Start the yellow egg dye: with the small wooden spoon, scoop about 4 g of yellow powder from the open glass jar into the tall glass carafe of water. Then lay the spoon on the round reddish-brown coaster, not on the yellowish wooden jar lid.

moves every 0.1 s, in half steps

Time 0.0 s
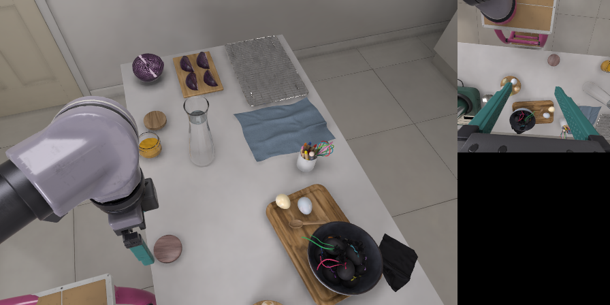C555 R461635301500600500473500596080e397573227

R497498500
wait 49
R498498501500500500497
R501500502
R503500503
R507500505
R512502508
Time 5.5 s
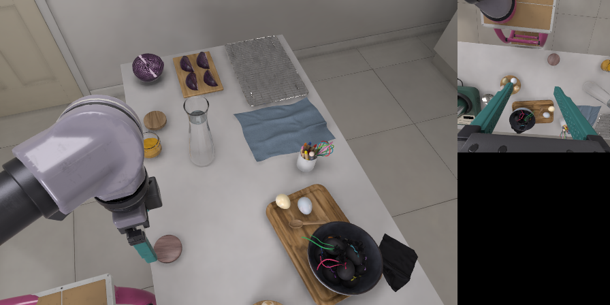C555 R462635301500600500473500596077e398573228

R520508515500502500494
R528510521500504500491
R539514525499504498500
R548520530499504498497
R555526535
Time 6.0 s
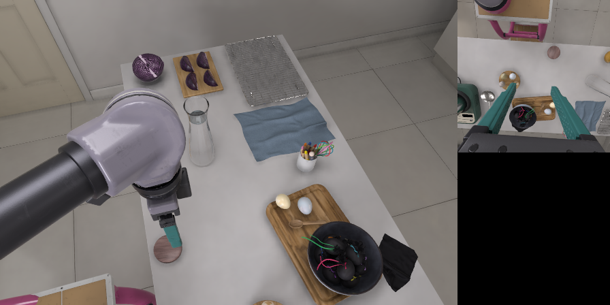C555 R473640308500600499476501597065e407572235

R560528539500504500497
R568534542499506498500
R572540544499506498497
R572544544
R571544543499504498497
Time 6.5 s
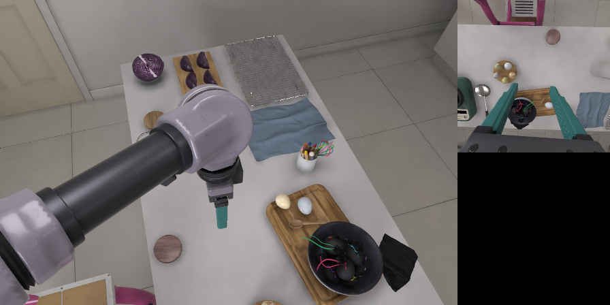C555 R493651320500600498480502598056e426574248

R568544542499506498500
R567544544502506499497
R567546541502504499500
R565548535499504498497
R563550533499504498500
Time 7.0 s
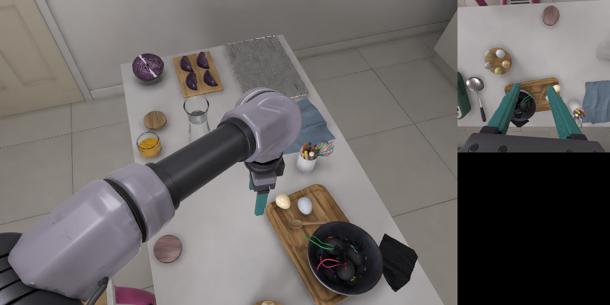C555 R512664331500600497485503599050e445581262

R563550536499504498497
R565552535499504498500
R564554531499504498497
R564556528502504499500
R564558528502504499497
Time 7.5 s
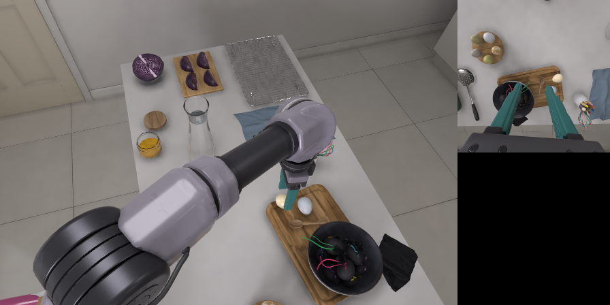C555 R530680340500600496489504599041e462594274

R563558526499504498500
R561560528499504498497
R560562526
R557562523499504498497
R556562521
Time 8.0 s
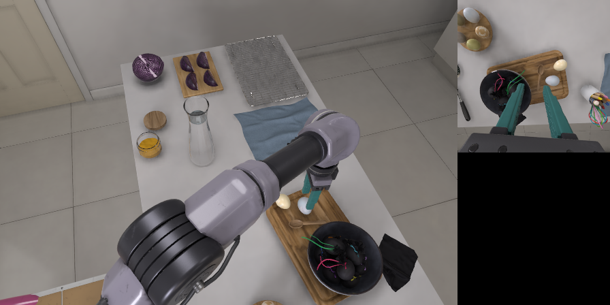C555 R547697347500600494493506600035e476611285

R555564523499502498497
R549564519
R544562519502502499497
R538556515502502499500
R533550512499502498497
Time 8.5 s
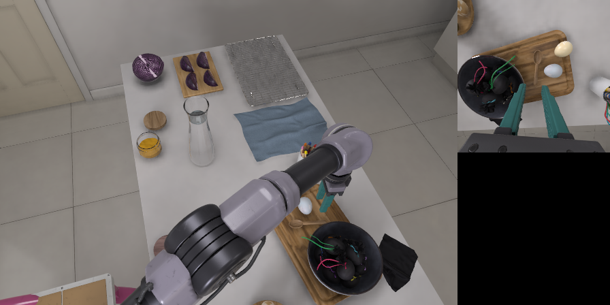C555 R560715353500600493494507600026e487631293

R526538507
R519530505500502500497
R514520504
R508514504502500499497
R504506502
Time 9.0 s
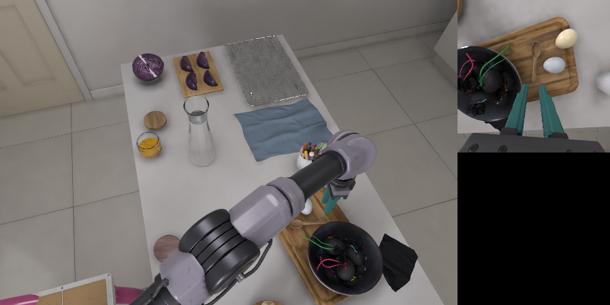C555 R565722354500600493496507600020e491643296

hold
hold
hold
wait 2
R496496498
R496494498
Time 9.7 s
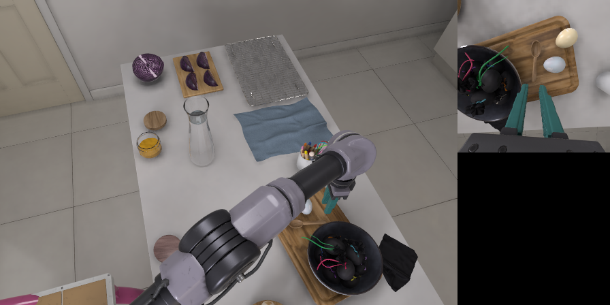C555 R565722354500600494495506600020e491643296

hold
hold
hold
R500500500
R500504500
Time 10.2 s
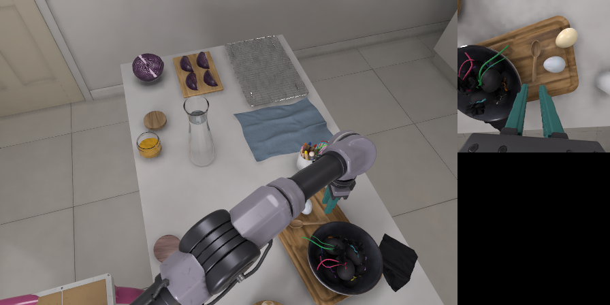C555 R565723354500600494495506600020e491643296

R503510500500498500500
R507514499500496500500
R510524500
R510528500502496499500
R507530499
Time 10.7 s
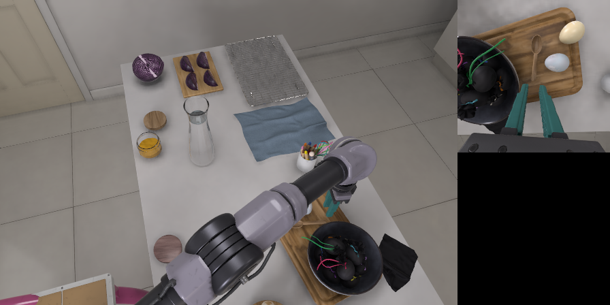C555 R568729354501600494492506600020e493648297

R503530497
R500532497
R500528497
R499528498
R497530500
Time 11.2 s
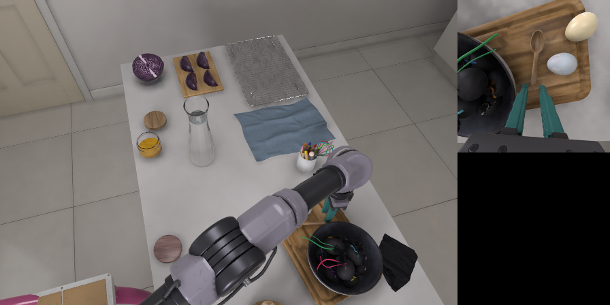C555 R568738354501600494492506600020e494652297

R496526498
R497520497
R497512497
R499506498
hold
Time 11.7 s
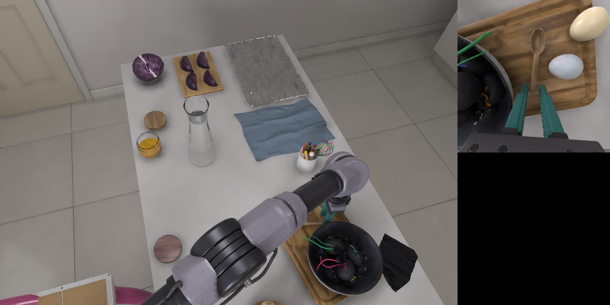C555 R568743353501600494492506600020e495654297

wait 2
R497498500
R497502500
R497506497
R497508497
R499506498
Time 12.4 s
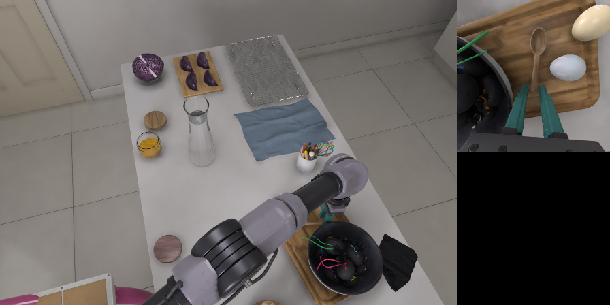C555 R568745353501600494492506600020e495655297

R497506500
R497506500
R497504500
R500502500
R499500498
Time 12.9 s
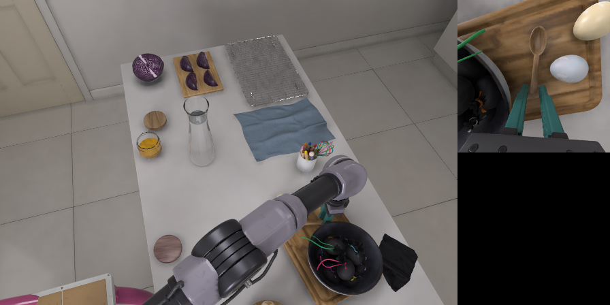C555 R568747353501600494492506600020e495656297

R499500498
R497500500
hold
hold
R499498498
R499500498
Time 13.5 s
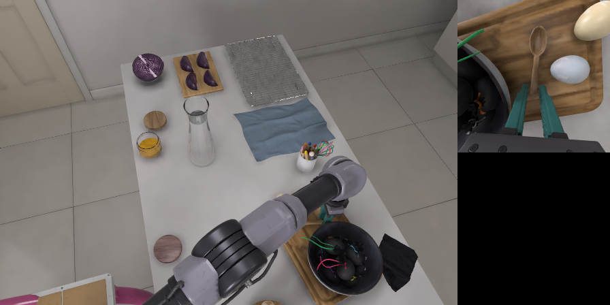C555 R568747353501600494492506600020e495656297

hold
hold
R500500500
hold
R497500500
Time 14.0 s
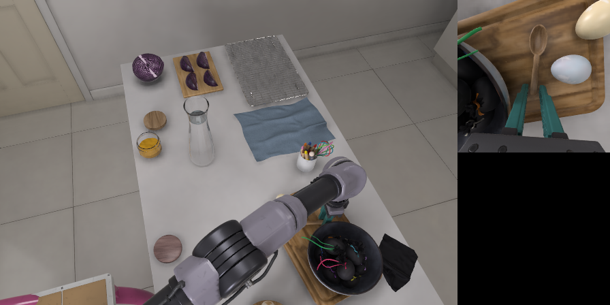C555 R568748353501600494492506600020e495657297

R497498500
hold
R499500498
hold
R499498498
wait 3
R497498500
hold
R497498500500500500495
hold
hold
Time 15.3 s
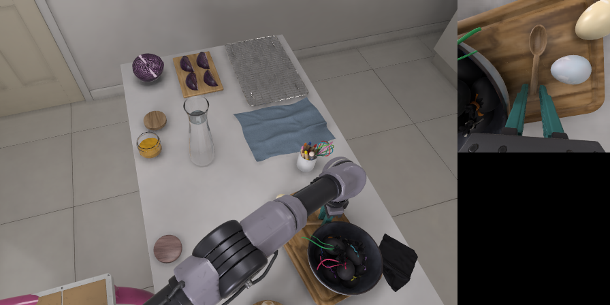C555 R568748353501600494492506600020e495657297

hold
hold
R499496498500500500494
hold
hold
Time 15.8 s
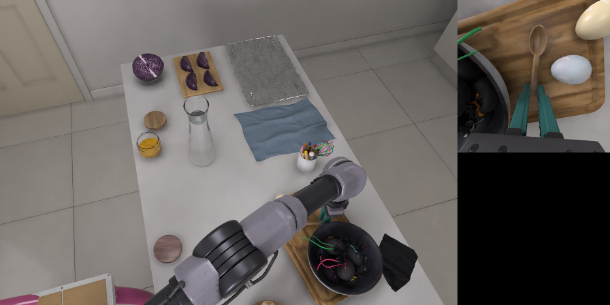C555 R568748353500600494492506600013e496657297

hold
R497498500500500500494
hold
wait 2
R498496501
R498494501
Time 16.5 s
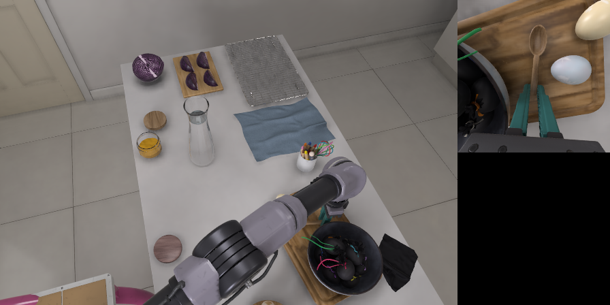C555 R568748353500600494492506600012e495657297

R499492498
R500490497
R499486498
R497480500
R497474500
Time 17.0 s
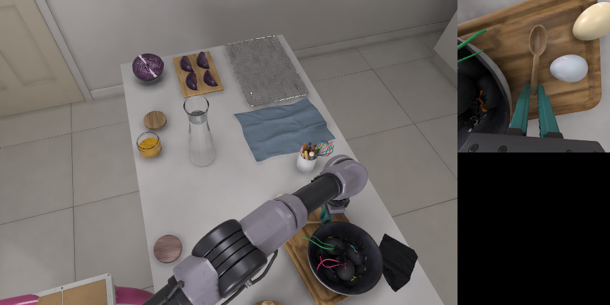C555 R568745353500600494492506600012e495655297

R496470498
R494464499
R496458501
R496452501
R494450502
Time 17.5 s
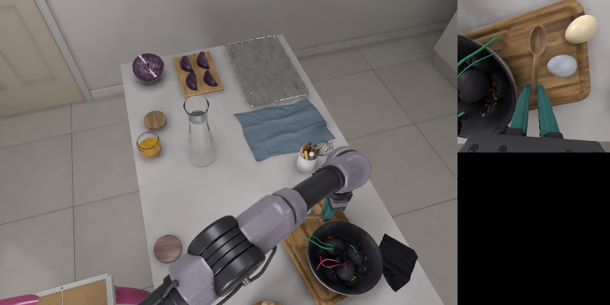C555 R567736353500600494492506600012e494650297

R491446505
R485446507
R472442507
R459438507
R446438510
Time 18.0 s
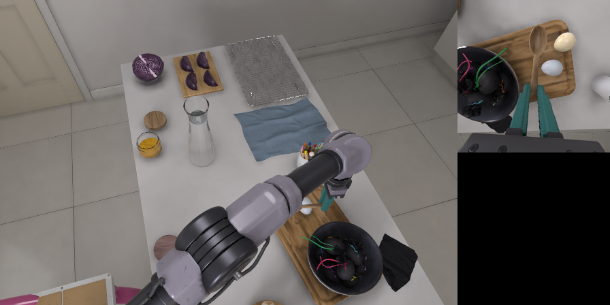C555 R562721355501600494492506600012e489639296

R437442515
R429446517
R424454518
R424464518
R427474515
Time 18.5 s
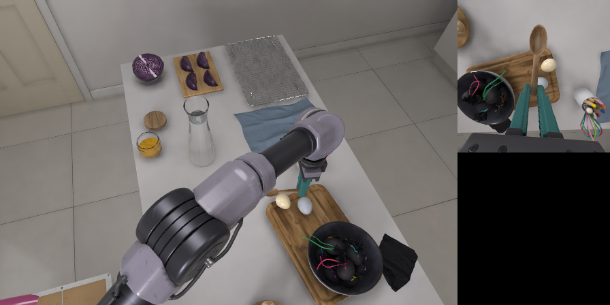C555 R543708360501600494492506600012e477621295

R426482511
R425486509502500499500
R421486508500498497500
R418484507500498497500
R418486507502500496500
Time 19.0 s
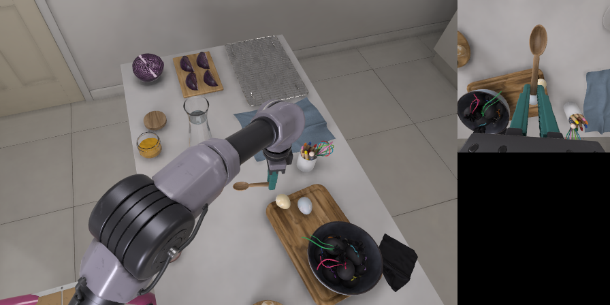C555 R522704363502600495491505599012e465608293

R418490507501500494500e456458487
R415490507499500493500
R414490506499500493500
R413490507501498494500
R415492510502498493500
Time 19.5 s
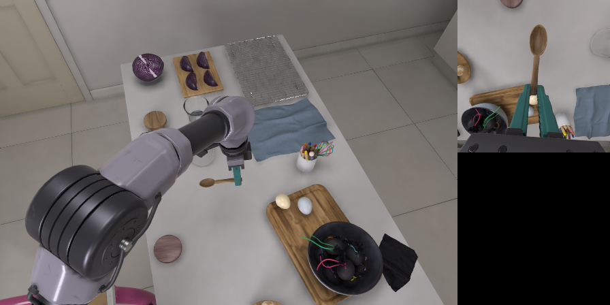C555 R499702365509600495491505599012e451597291

R418494513501500492500
R419494515499500493500
R423496516501500494500
R426496519502500493500
R429498524501500492500
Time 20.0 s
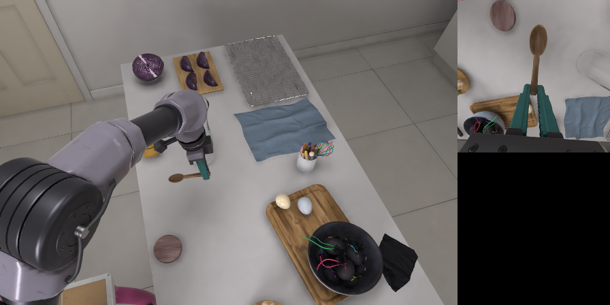C555 R478702370516599497491505600012e438593291

R432500527501500492500
R431502533499498493500
R429502540501498492500
R430504547501500492500
R432506550501500492500
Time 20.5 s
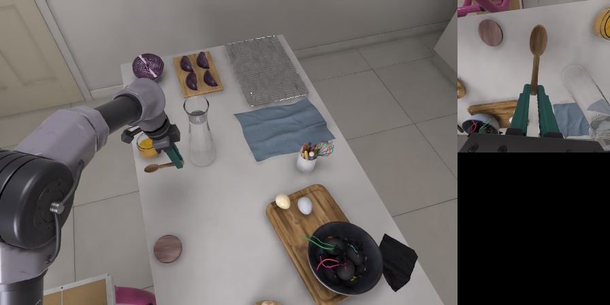C555 R459703380524597497491505599012e428594298

R439508555501500492500
R447508559502500490500
R460510561502500490500
R469512564504500492500
R478514562502500493500
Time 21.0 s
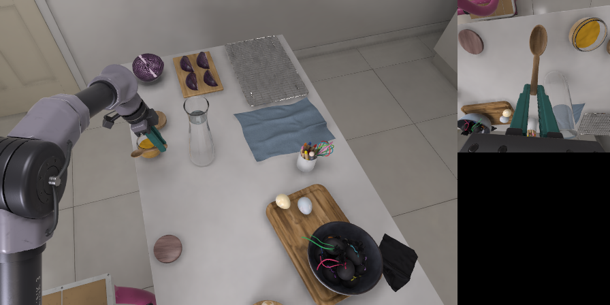C555 R446706397531595498492505600012e420603310

R482516561501500492500
R484516560501500492500
R483516555502500493500
R488516551502498493500
R488514549502498493500
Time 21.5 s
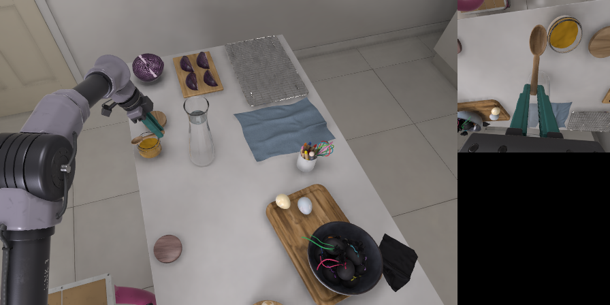C555 R442711413538593498492505600012e414618323

R489512543
R489512537502500496500
R491508530502500496500
R493506523500500497500
R495504519500500497500
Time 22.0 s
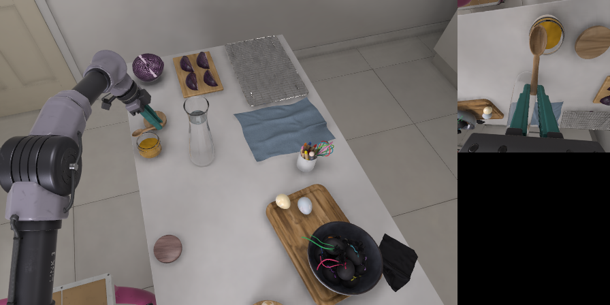C555 R439714423541591499492505600012e411629330

R496504514
R496502508
R498500507502500499500
hold
R497498503
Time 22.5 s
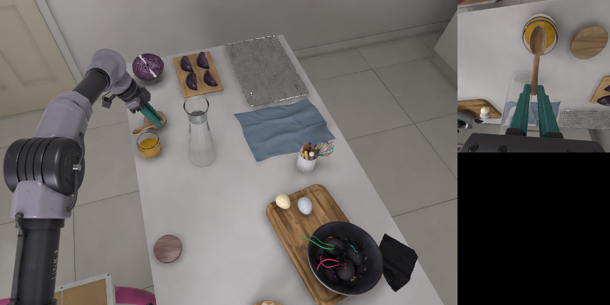C555 R439716427542591499492504600012e410634332

hold
hold
hold
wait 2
R501496494
hold
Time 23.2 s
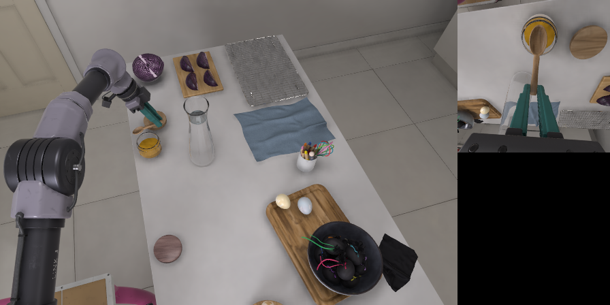C555 R439716427542591499492504600012e410634332

hold
hold
R499496498499500498500
R499496498500500497500
R499494498501500494500
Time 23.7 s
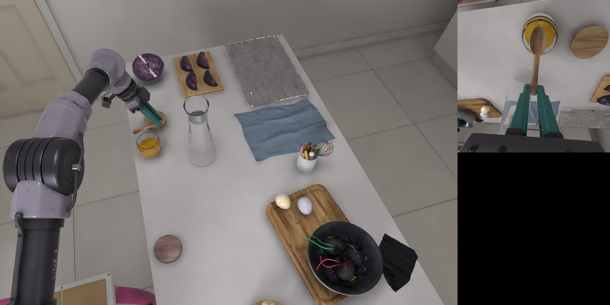C555 R439715427544590499492504600012e410634333

R500490497501500492500
R500490497501500486500
R499488498502500483500
R496488498502500480500
R497486497502500477500
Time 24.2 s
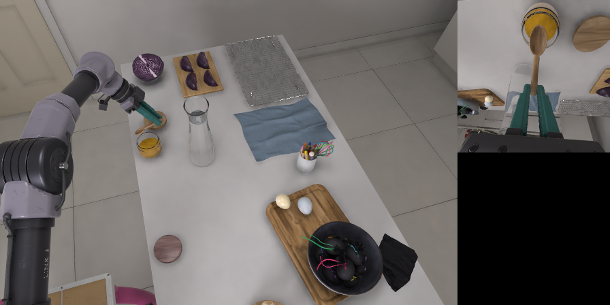C555 R439713427556583500493504600012e404634332

R496488498502500477500
R497490497502500477500
R497490497502502477500
R496492498501502479500
R496496498500500482500
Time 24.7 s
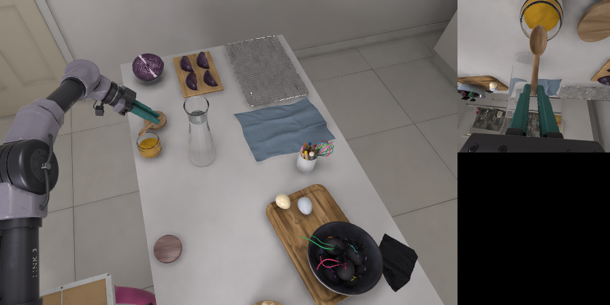C555 R438711427572570501495504600012e394638333

R497496497502500483500
R496496495502500483500
R495500497502500483500
R496500498502500483500
R497500497501500486500
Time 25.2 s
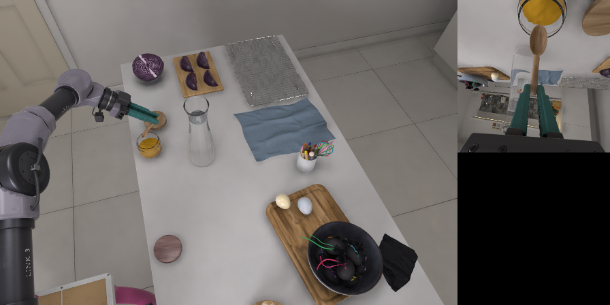C555 R437712427582558502495503600012e388642333

R497502497503500487500
R499502498501500486500
R499504498501500486500
R497506497503500487500
R499508496503500487500
